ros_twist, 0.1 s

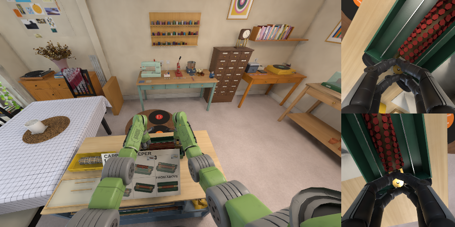R 629 -113 968, 0 0 -100, 96 -27 0, 0, tips 19 -8 148, 18 1 145, -18 11 148, -18 3 142. L 628 132 966, 0 0 -100, -79 -61 0, 0, tips 19 0 145, 18 -9 148, -18 -1 143, -18 7 148. Base. Camera 120 -8 1703, 75 -7 -65, -9 -100 0

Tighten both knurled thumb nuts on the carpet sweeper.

right_twist: {linear: {x: 0.000, y: 0.000, z: 0.000}, angular: {x: 0.00, y: 0.00, z: 0.00}}
right_gripper: {position: 0.000}
right_thumb: {thumb_x: 0.000, thumb_y: 0.000, thumb_z: 0.000}
right_index: {index_x: 0.000, index_y: 0.000, index_z: 0.000}
right_middle: {middle_x: 0.000, middle_y: 0.000, middle_z: 0.000}
right_ring: {ring_x: 0.000, ring_y: 0.000, ring_z: 0.000}
left_twist: {linear: {x: 0.000, y: 0.000, z: 0.000}, angular: {x: 0.00, y: 0.00, z: 0.00}}
left_gripper: {position: 0.000}
left_thumb: {thumb_x: 0.000, thumb_y: 0.000, thumb_z: 0.000}
left_index: {index_x: 0.000, index_y: 0.000, index_z: -0.010}
left_middle: {middle_x: 0.000, middle_y: 0.000, middle_z: 0.000}
left_ring: {ring_x: 0.000, ring_y: 0.000, ring_z: 0.000}
cmd_vel: {linear: {x: 0.000, y: 0.000}, angular: {z: 0.00}}
